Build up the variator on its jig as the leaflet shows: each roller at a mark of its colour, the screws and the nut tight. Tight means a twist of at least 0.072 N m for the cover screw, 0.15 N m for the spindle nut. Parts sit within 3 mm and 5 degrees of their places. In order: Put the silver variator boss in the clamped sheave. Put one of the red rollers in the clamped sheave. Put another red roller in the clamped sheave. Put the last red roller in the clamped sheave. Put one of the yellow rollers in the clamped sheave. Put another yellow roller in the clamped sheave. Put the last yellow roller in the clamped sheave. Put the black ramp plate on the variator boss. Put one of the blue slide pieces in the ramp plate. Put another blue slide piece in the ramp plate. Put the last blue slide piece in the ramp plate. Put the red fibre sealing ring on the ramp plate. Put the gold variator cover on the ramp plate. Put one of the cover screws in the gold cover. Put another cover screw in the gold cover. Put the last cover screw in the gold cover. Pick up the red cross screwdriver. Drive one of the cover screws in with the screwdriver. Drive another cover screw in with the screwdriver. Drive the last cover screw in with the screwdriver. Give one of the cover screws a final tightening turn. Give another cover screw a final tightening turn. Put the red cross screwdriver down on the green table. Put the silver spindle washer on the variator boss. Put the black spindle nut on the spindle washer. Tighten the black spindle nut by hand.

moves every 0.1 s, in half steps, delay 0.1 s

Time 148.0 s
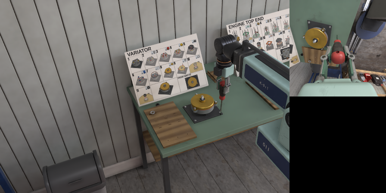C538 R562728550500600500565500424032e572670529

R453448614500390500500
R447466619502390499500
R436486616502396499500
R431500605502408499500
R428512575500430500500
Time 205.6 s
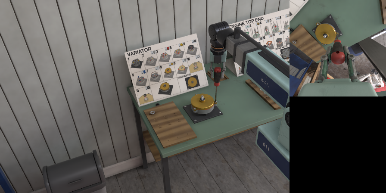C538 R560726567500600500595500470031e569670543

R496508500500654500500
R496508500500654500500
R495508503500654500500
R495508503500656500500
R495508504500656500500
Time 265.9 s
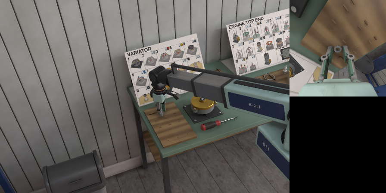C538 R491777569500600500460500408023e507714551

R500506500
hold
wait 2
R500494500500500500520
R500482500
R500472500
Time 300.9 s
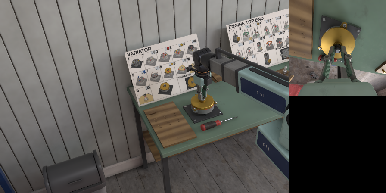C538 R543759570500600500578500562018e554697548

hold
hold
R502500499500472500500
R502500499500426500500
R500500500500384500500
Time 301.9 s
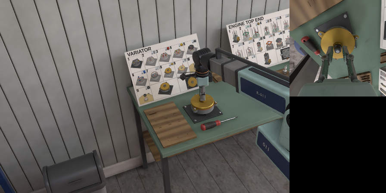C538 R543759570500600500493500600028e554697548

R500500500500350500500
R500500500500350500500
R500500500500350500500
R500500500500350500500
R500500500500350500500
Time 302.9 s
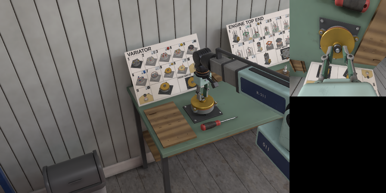C538 R543759570499600500430500429028e555697548

R500500500500350500500
R500500500500350500500
R500500500500350500500
R500500500502350499500
R500500500502350499500
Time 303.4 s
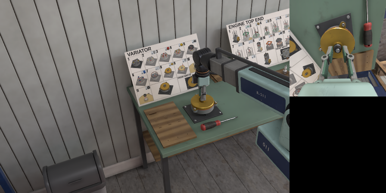C538 R543759570500600500520500402028e554697548

R500500500500350500500
R500500500500376500500
R500500500500424500500
hold
R500500500500492500500
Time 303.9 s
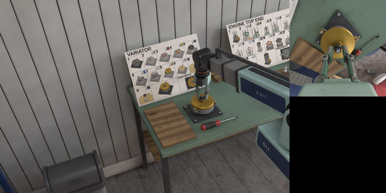C538 R543759570500600500592500462028e554697548

hold
hold
R500500500500500500481
hold
hold
hold
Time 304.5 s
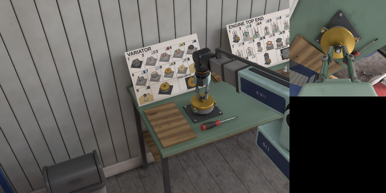C538 R543759570500600500593500463027e554697548

hold
hold
R500500500500508500500
R500500500500548500500
R500500500500596500500
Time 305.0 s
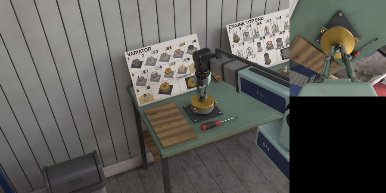C538 R543759570500600500592500461018e554697548

R500500500500632500500
R500500500500646500500
R500500500500648500500
R500500500500650500500
R500500500500650500500
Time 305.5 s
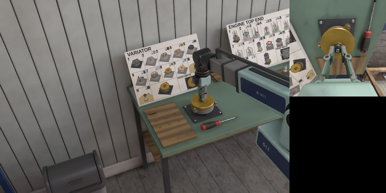C538 R543759570500600500512500401018e554697548

R500500500500650500500
R500500500500650500500
R500500500500650500500
R500500500500650500500
R500500500500650500500
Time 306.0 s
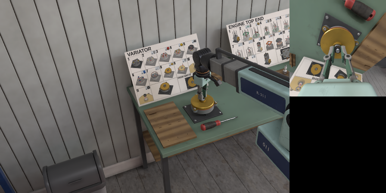C538 R543759570500600500424500435018e554697548

R500500500500650500500
R500500500500650500500
R500500500500650500500
R498500501500650500500
R498500501500650500500
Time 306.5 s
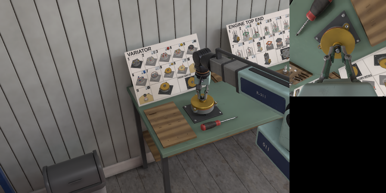C538 R543759570500600500407500537018e554697548

R498500501500650500500
R500500500500650500500
R500500500500650500500
R500500500500650500500
R498500501500650500500
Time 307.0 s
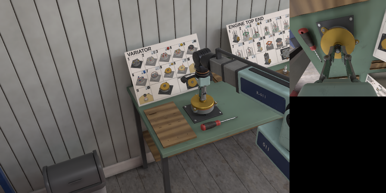C538 R543759570500600500501500600018e554697548

R498500501500650500500
R498500501500642500500
R498500501500602500500
hold
R498500501500518500500
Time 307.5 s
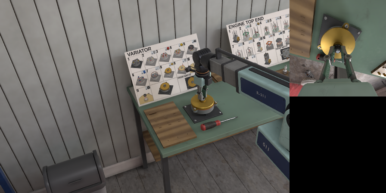C538 R543759570500600500576500565018e554697548

hold
hold
hold
R498500501500500500514
R498500501500498500510
hold
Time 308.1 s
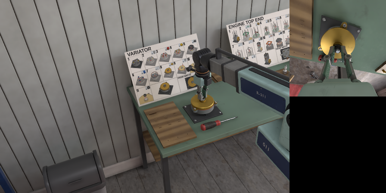C538 R543759570500600500578500562021e554697548

hold
R502500499500474500500
R502500499500428500500
R502500499500386500500
R500500500500360500500
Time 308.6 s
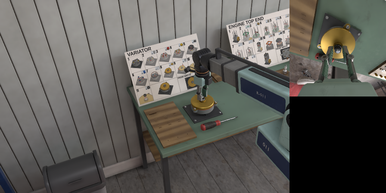C538 R543759570500600500562500578028e554697548

R500500500500352500500
R500500500500350500500
R500500500500350500500
R500500500500350500500
R500500500498350501500
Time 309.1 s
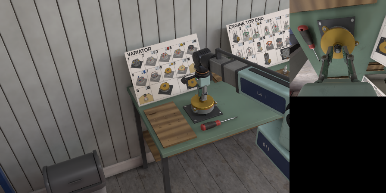C538 R543759570500600500452500588028e554697548

R500500500498350501500
R500500500500350500500
R500500500500350500500
R500500500500350500500
R500500500500350500500
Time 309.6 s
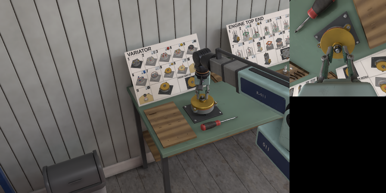C538 R543759570500600500400500508028e554697548

R500500500500350500500
R500500500500350500500
R500500500500350500500
R500500500500350500500
R500500500500350500500
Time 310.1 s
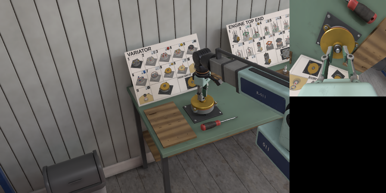C538 R543759570500600500447500415028e554697548

R500500500500350500500
R500500500500350500500
R500500500500350500500
R500500500500350500500
R500500500500350500500
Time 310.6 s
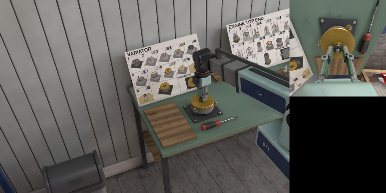C538 R543759570500600500550500414028e554697548

R500500500500376500500
R500500500500422500500
hold
hold
hold
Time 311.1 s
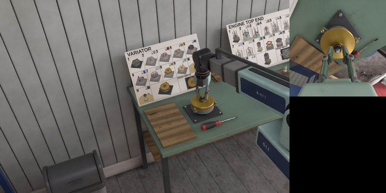C538 R543759570500600500593500464028e554697548

hold
R500500500500500500481
hold
hold
hold
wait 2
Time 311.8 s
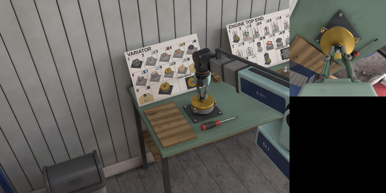C538 R543759570500600500593500464018e554697548

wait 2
R500500500501550502500
R498500501501598502500
R498500501500636500500
R498500501500646500500
R498500501500648500500
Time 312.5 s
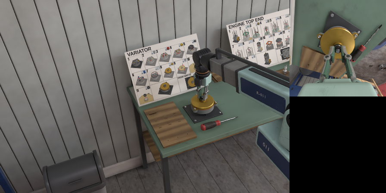C538 R543759570500600500570500428018e554697548

R498500501500650500500
R498500501500650500500
R498500501500650500500
R498500501500650500500
R498500501500650500500
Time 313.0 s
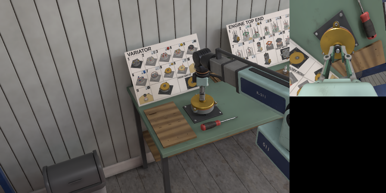C538 R543759570500600500469500405018e554698548

R498500501500650500500
R498500501500650500500
R498500501500650500500
R498500501500650500500
R498500501500650500500
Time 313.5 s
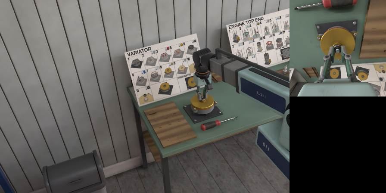C538 R543759570500600500401500483018e554698548

R498500501500650500500
R498500501500650500500
R498500501500646500500
R498500501500628500500
R498500501500606500500
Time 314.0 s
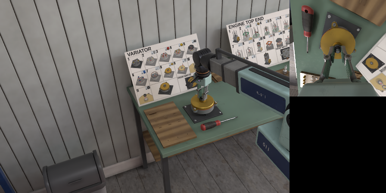C538 R543759570500600500439500579018e554698548

R498500501500588500500
R498500501500582500500
R498500501500580500500
R498500501500576500500
R498500501500556500500
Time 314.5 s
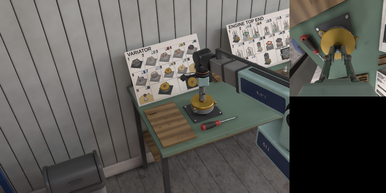C538 R543759570500600500504500600018e554698548

hold
hold
hold
hold
R500500500500502500514
R500500500500502500510
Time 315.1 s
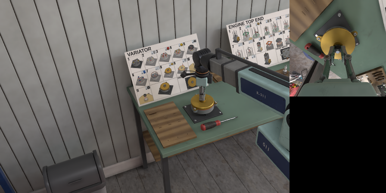C538 R543759570500600500527500596018e554698548

hold
hold
hold
hold
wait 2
R500490500
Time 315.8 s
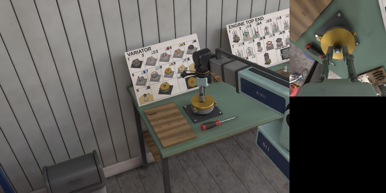C538 R543759570500600500528500596029e554698548

R501478497
R504454489
R507434477
R511406463
R517390452
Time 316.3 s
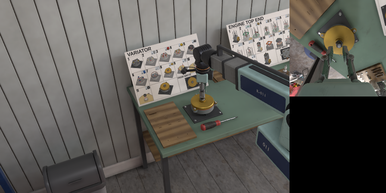C538 R544751568500600500528500596029e555692547

R518380447
R521384443
R519406444
R518432449
R511462463
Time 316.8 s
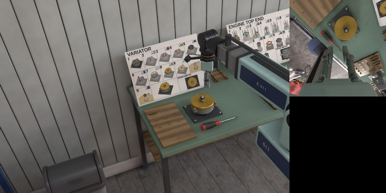C538 R548728557500600500528500596029e559673536

R505482482
hold
hold
hold
hold
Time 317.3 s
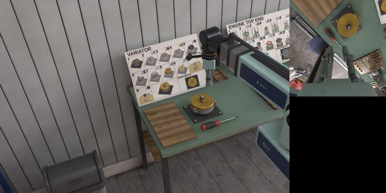C538 R549725554500600500528500596029e561669532

hold
hold
hold
hold
hold
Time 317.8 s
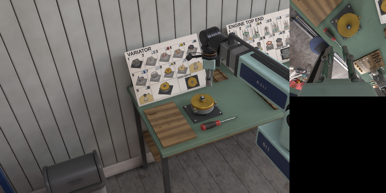C538 R549725554500600500528500596029e561669532

hold
hold
hold
hold
hold
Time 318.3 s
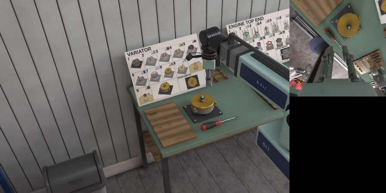C538 R549725554500600500528500596029e561669532

done
